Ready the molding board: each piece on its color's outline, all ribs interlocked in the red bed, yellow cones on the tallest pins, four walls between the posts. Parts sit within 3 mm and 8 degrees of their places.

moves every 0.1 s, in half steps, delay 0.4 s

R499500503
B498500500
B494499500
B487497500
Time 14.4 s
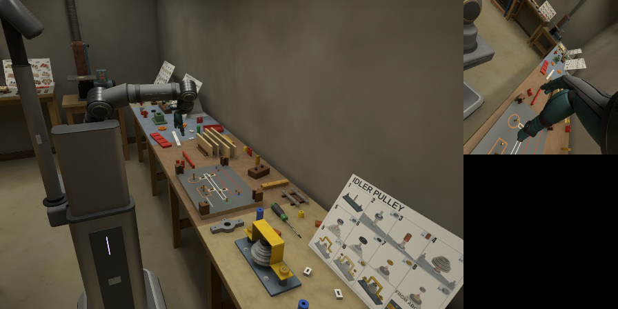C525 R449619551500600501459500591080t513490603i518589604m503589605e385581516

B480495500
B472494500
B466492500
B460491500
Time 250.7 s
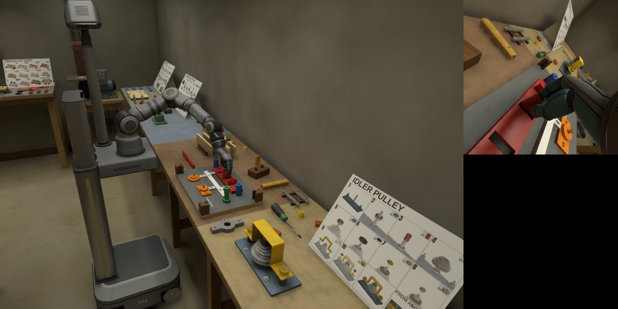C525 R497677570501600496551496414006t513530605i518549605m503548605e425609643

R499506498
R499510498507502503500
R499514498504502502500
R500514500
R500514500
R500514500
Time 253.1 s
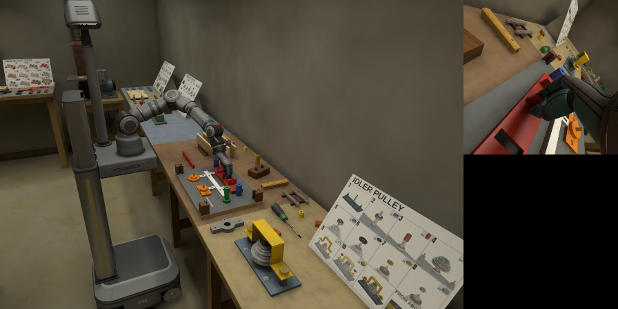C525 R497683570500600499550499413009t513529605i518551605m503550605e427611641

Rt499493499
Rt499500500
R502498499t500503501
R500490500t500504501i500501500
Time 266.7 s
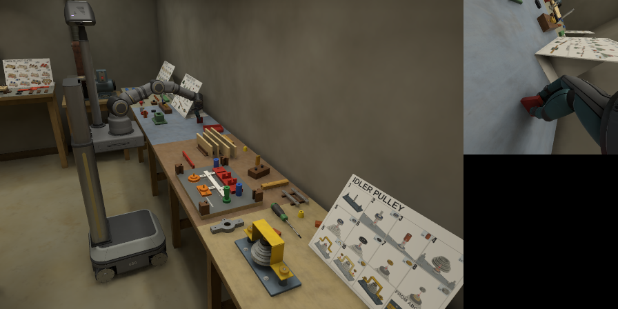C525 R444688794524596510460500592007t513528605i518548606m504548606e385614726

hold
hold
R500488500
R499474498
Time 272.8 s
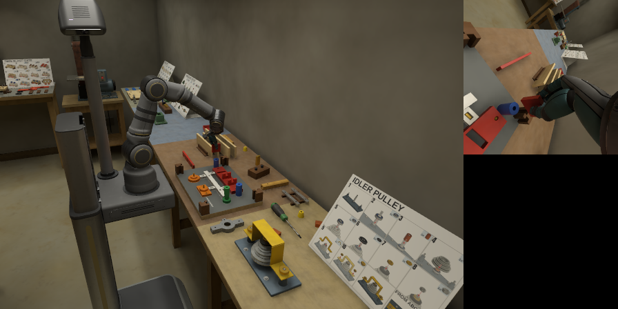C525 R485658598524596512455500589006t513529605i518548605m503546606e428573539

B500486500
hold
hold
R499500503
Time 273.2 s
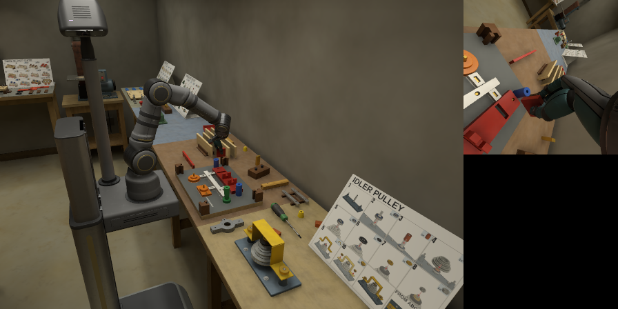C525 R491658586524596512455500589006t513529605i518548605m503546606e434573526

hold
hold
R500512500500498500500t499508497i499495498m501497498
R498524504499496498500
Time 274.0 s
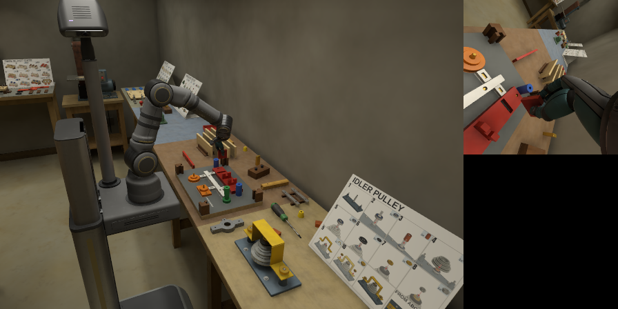C525 R492659583524596512455500589006t513529605i518547605m503546606e436573523

R498552504
R501548502
R502544499
R502536499
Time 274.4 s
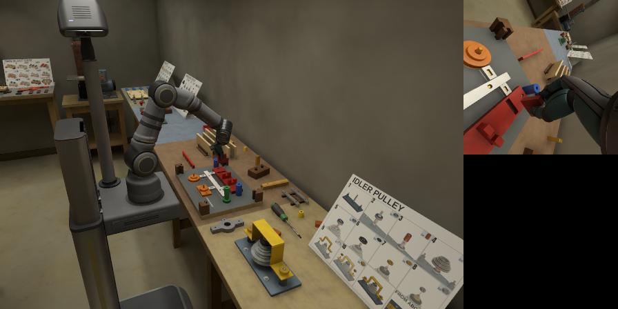C525 R491666584525596511451503587006t512528604i518547605m504547605e439575526

R501524497
hold
hold
Rt501508498
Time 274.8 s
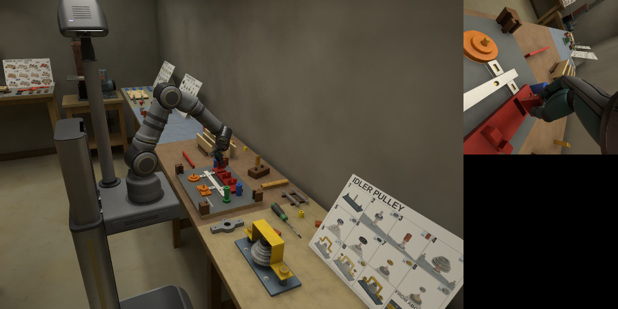C525 R491673585526596511450503587006t512528604i518547605m504547605e443577529

hold
hold
R500500500
R500502500501502502500
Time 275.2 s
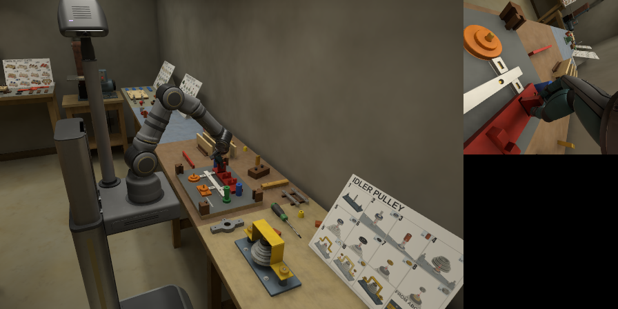C525 R491677585526596511450503587006t512528604i518547605m504547605e444578529

R500502500503504501500
R502502499503506501500
R502502499503506501500
R502502499503506501500
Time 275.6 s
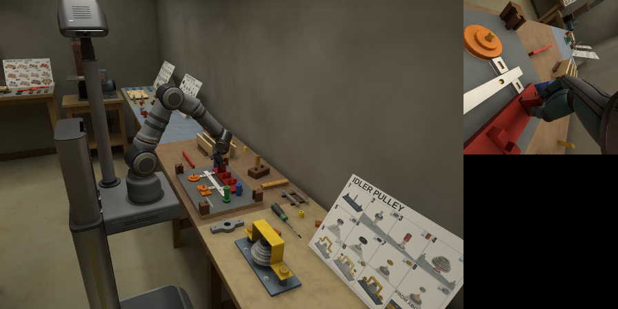C525 R491677585526596511450504587006t513528604i518547605m504547605e444578529

R500502500503506501500
R500502500503506501500
R500500500
hold
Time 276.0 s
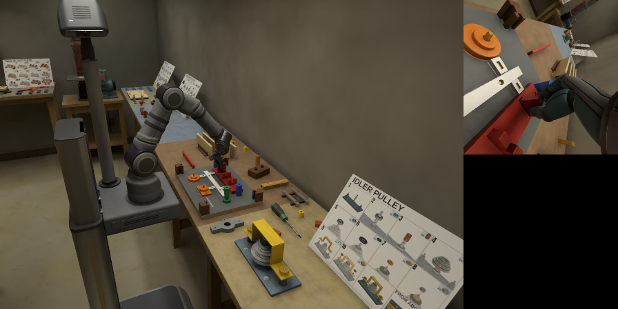C525 R491678585526596511453502588006t513528604i518547605m504547605e445578529

hold
R502502499
R502504499498500501500
R502508499
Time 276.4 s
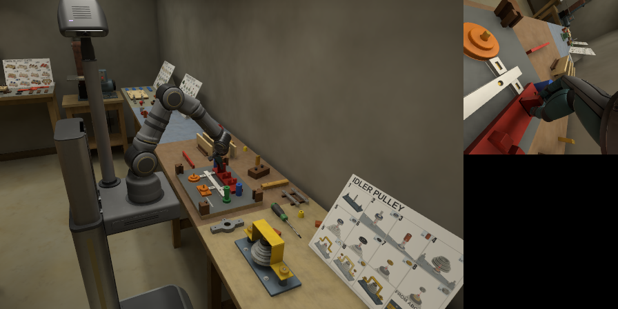C525 R491678585526596512455501589006t513528604i518547605m504547605e445578529

R500512500
R499514498
R499514498
R501514497
R502514499
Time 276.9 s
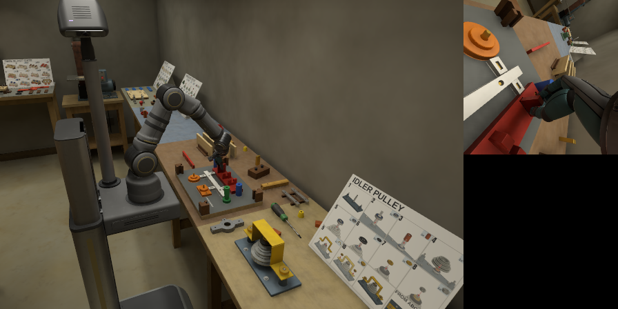C525 R491679585525596511455501589006t513528604i518547605m504547605e445578529

R502510499
hold
R500502500
hold
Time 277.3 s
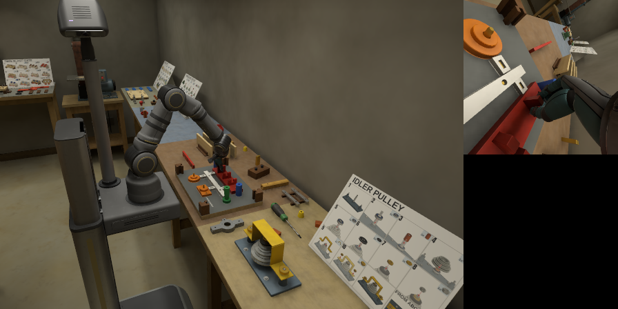C525 R491681585525596511455501589006t513528604i518547605m504547605e446579530

hold
Rt501507499i500497500m500497499
Rt500502500i500499500m500499500
Rt500499500i500501500m500501500
Ri500502500m500502500
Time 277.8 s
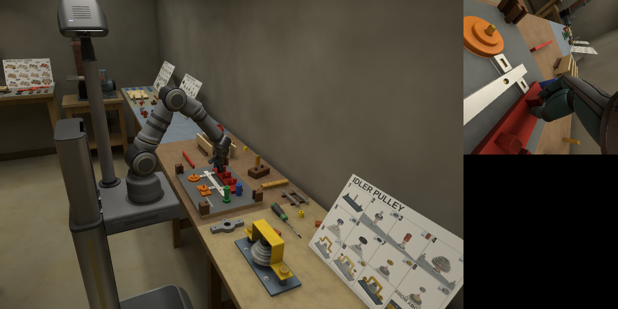C525 R491682585525596511455501589006t513528604i518547605m504547605e447579530

Rt500499499i500503500m500503500
Rt500498499i500504500m500503500
Rt500495500i500509501m500507500
Rt500492500i500513501m500510500
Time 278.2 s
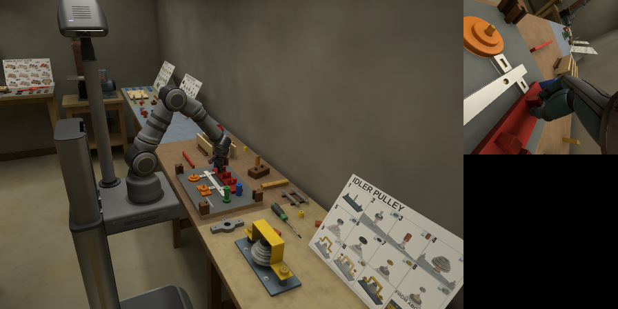C525 R491682585525596511455501589007t513527605i518547605m504547606e447579530

Rt500495500i500514500m500508500
Ri500513500
Ri500510500
hold
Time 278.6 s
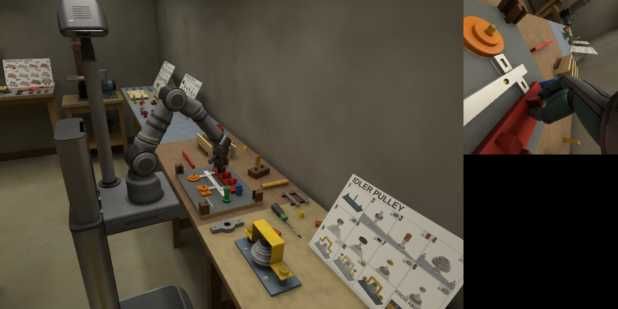C525 R491682585525596511455501589013t513525604i517549604m504551605e447580530

R502498499i501504501
R502490499i501502501
R502478499i501500501
R500460500i500497500
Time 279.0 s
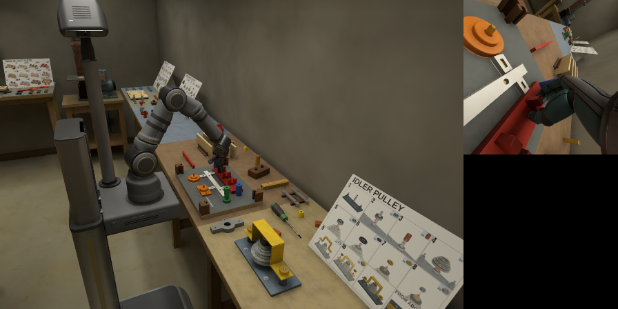C525 R491682585525596511455501589027t512520604i517561604m504558605e447579530

R500446500i500494500
R500442500
R502446499
R502462499
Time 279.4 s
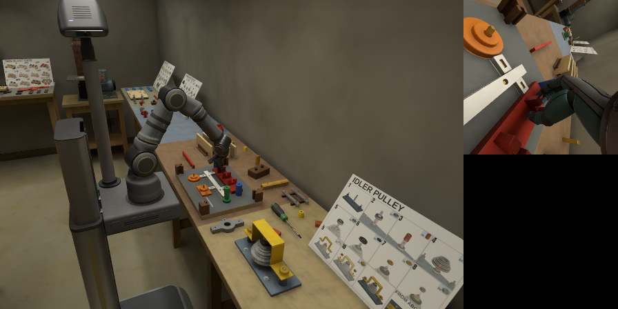C525 R491682585525596511455501589030t512519604i518565605m504559605e446579530

R502478499
hold
hold
hold
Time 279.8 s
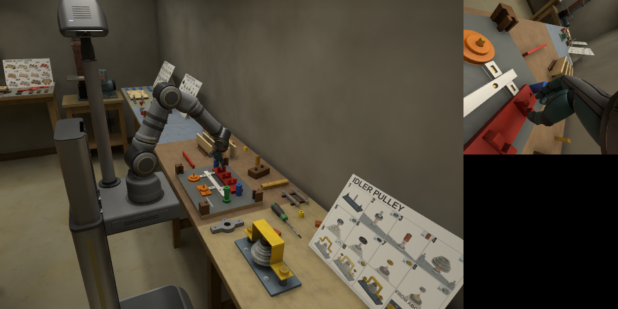C525 R491674585525596511455501589027t512519604i518560605m504559605e442576527

hold
hold
Re506500491
Re510500483
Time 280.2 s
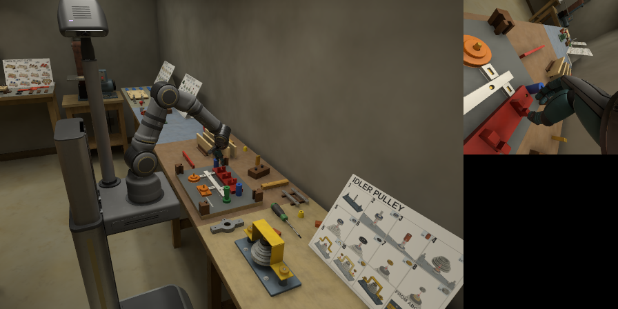C525 R491670585525596511455501589027t512519604i518559605m504559605e440575526

Re515500475
Re518502473
R500498500
R499490503501506502500e504498481
R496484505501514502500
R492478510501526504500
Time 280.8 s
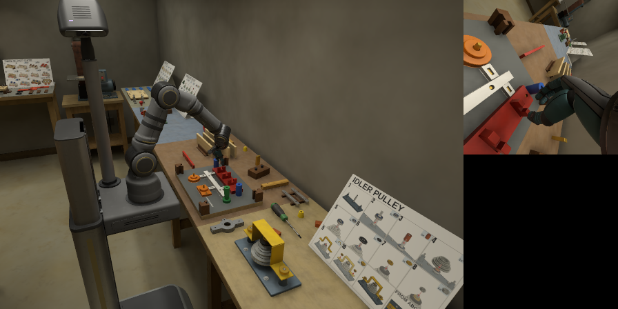C525 R491671585525596511455501589027t512519604i518559605m504559605e442575525

R489478515502534506500
R480478521503540508500
R475480527505544507500
R468484534504546509500
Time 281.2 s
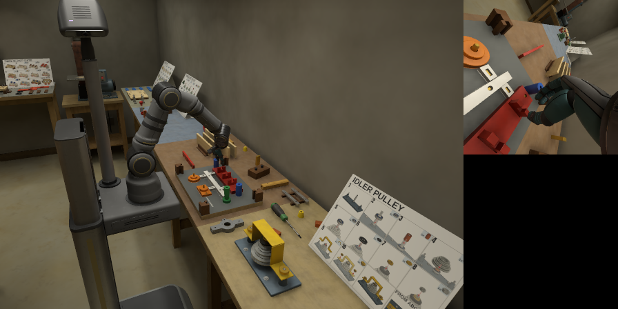C525 R491670585525596511457501590027t512519604i518559605m504559605e443575521

R461488539504548509500
R456492545504548509500
R451496546503548508500
R451498546503548508500
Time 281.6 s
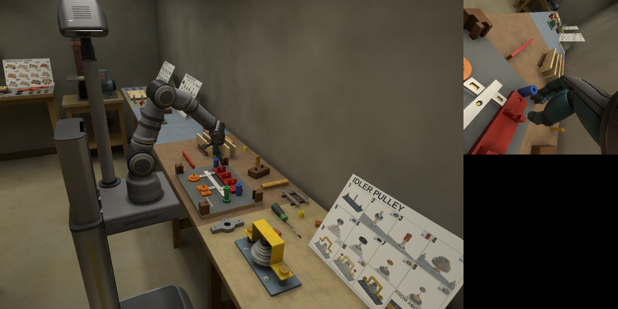C525 R488667587524597507473499596027t512519604i518559605m504559605e438573521

R453500542503546508500
R458500538505544507500
R462500533505540507500
R467500533505536507500
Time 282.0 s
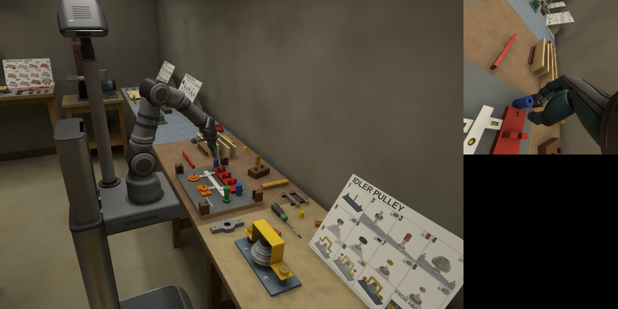C525 R482665593521598503499497600027t512519604i518559605m504559605e432572521

R470500530505534507500
R470500530505532507500
R470502530505534507500
R465500534505540507500e431512545
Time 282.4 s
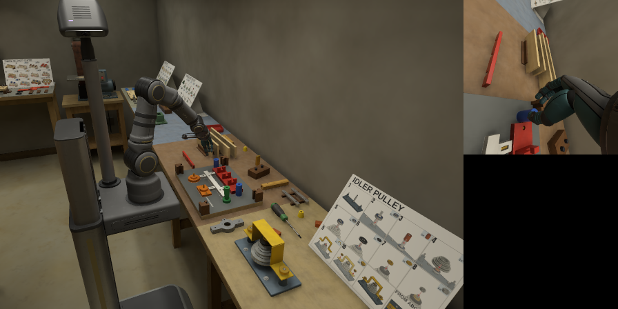C525 R474665600517599499526496597027t512519604i518559605m504559605e428571524

R461500539505544507500
R458498541505548507500
R456498542505548507500
R456498542505548507500
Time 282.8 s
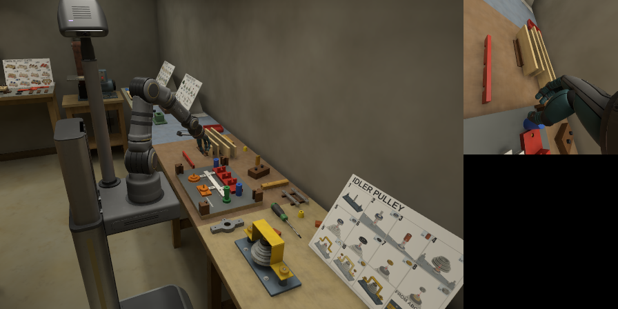C525 R469666605513599499542496590027t512519604i518559605m504559605e421572529

R456502542505548507500
R459506540505548507500
R462512536503548508500
R465516531504546509500
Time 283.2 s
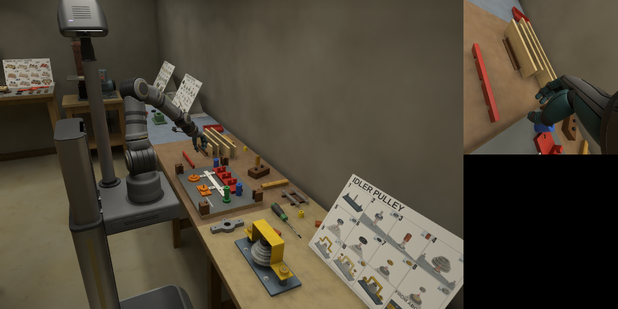C525 R462666610508600498563497578027t512519604i518559605m504559605e409575537

R468524527503538508500
R469532526503526505500
R469544526
R473554524501506502500
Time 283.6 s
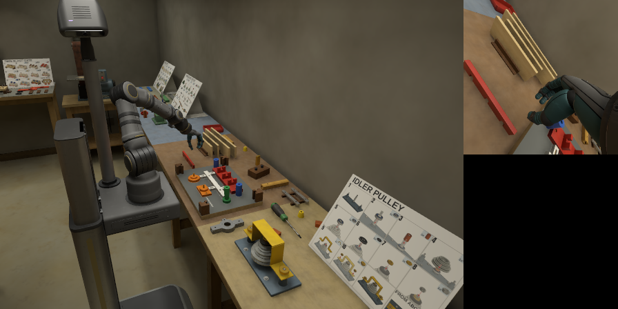C525 R455667617504600498581498559027t512519604i518559605m504559605e397582544

R478558517
R485552513
R490540507
hold
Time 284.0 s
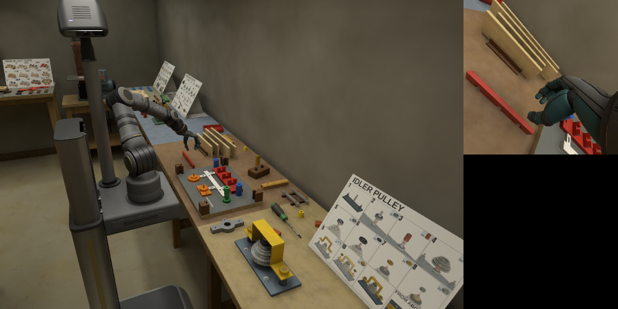C525 R450671621501600499590500545027t512519604i518559605m504559605e391588549

hold
hold
hold
hold
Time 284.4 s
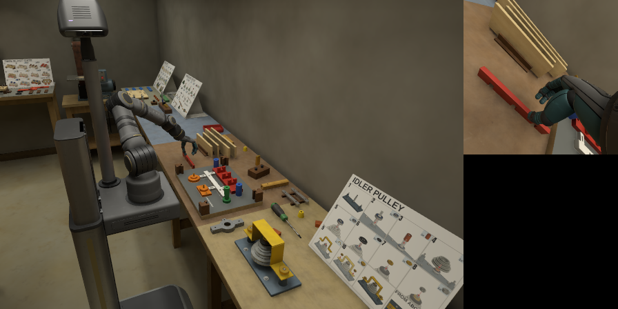C525 R446679624500600499590500543027t512519604i518559605m504559605e388594553

hold
hold
R504498499
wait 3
R502500499
hold
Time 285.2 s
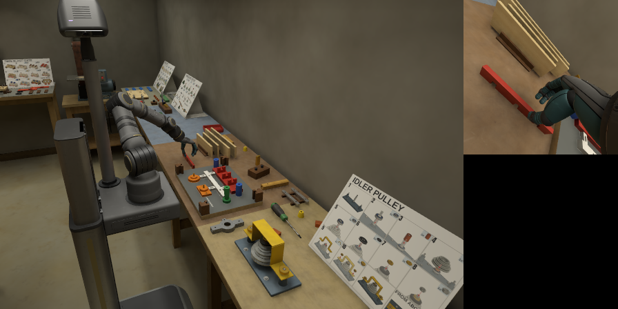C525 R446681624500600500590500543027t512519604i518559605m504559605e388594554

hold
R502510499500502500500
R502522499
R502532499
R501536497500502500500
R501534497
R502530496
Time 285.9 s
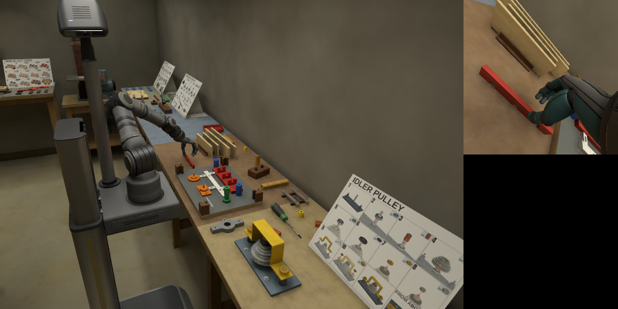C525 R446681624500600500590500543027t512519604i518559605m504559605e388594554

R503520498
hold
hold
Rt500502500i500497500m500497500
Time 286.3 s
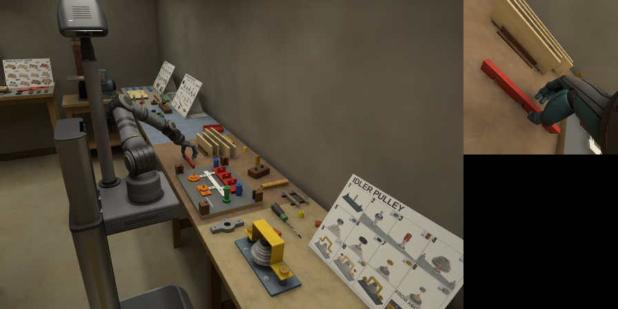C525 R446687624500600499591500542027t512519604i518559605m504559605e388597556

Rt500504500i500495500m500495500
Ri500495500m500495500
Rt500504500i500495500m500494500
Rt500504500i500494500m500494500
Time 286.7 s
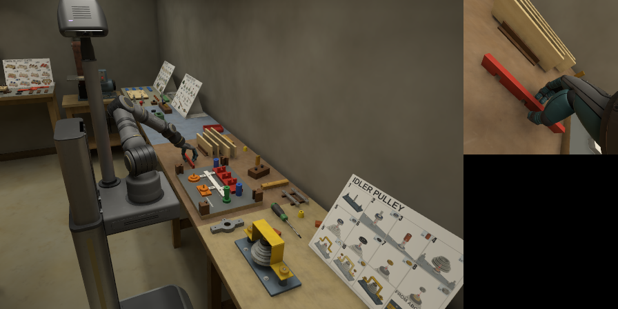C525 R446689624500600499591500542027t512519604i518559605m504559605e388599557

Ri500494500m500494500
Rt500504500i500494500m500494500
Rt500504500i500494500m500494500
Rt500504500i500494500m500494500
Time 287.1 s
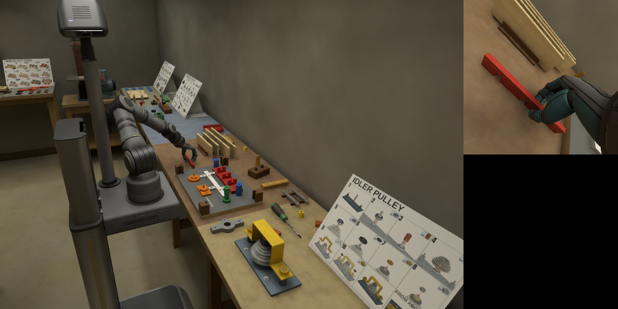C525 R446689624500600499591500542018t513523604i518554605m504553606e388599557

Rt500501500m500498499
Rt500506498i499496498m500498498
Rt501511496i499494496m500497497
Rt501514495i499493496
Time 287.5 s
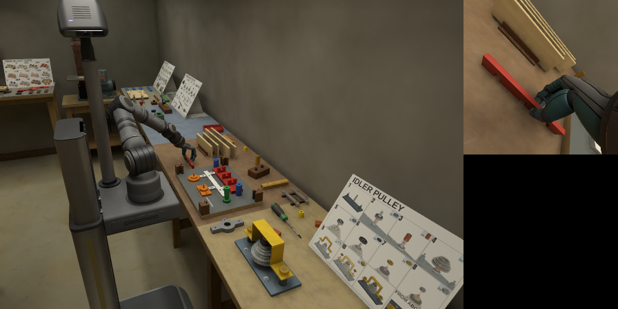C525 R446689624500600499591500542008t513527604i518548606m504547606e388599557

Rm500496498
Ri499492497m500495498
hold
Rt501512497
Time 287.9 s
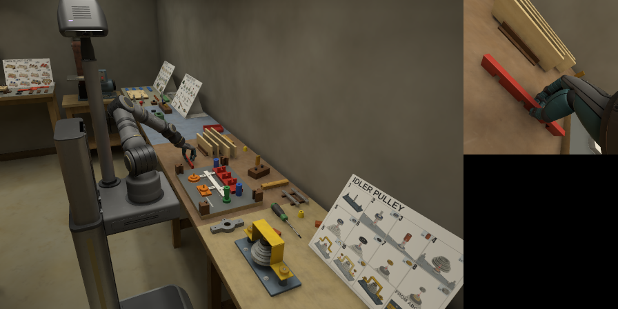C525 R446689624500600499591500542006t513527604i518546606m504546605e388599557

hold
hold
R503488501
R503474501
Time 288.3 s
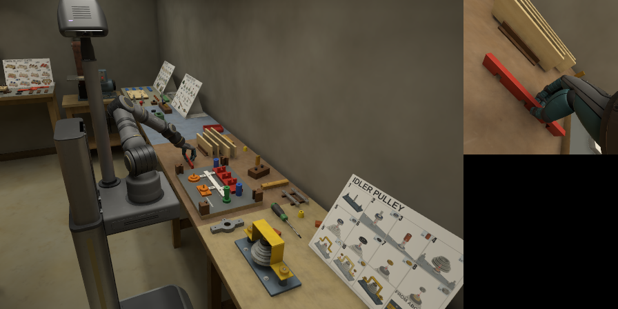C525 R446689624500600499591500542005t513528604i518546605m504546605e388599557

R504456499
R506440498
R506422498
R508406497
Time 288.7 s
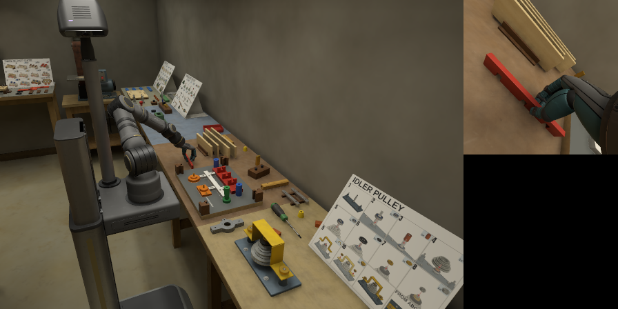C525 R446689624500600499591500542005t513528604i517546605m504546605e388599557

R517394489
R531392471e532436447
R553412447500498500500
R572438424
